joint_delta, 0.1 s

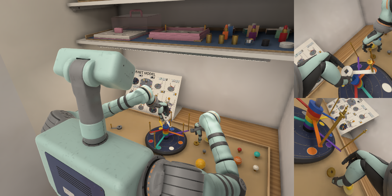R joints 44 28 -24 90 69 -89 28, 564 -125 61, 0 0 -100, 82 58 0, 30, tips 13 10 104, 13 69 105, 5 36 63. L joints 58 34 -38 110 75 -106 94, 506 44 169, -2 -23 -97, -99 14 -1, 17, tips 13 -18 104, 12 -57 105, 6 -38 53. Torso joints 299. Base. Camera -220 -345 737, 72 50 -48, 54 -84 -6

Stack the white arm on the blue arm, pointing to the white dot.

R500500500500500500500499t500500500i500500499m500500500 L495498498499491507495485t502468488i506532484m500500500 B500500500
